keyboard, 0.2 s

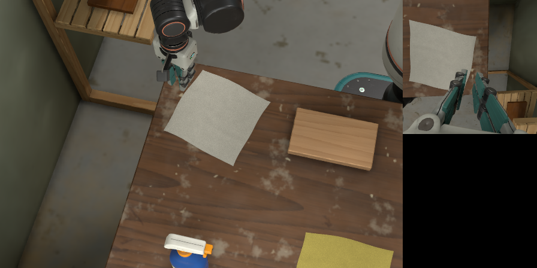R -117 1259 718, 0 100 0, -86 0 51, 21. Camera 1368, -5 91 41, 100 5 0

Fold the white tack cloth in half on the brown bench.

> d1 f14 s5
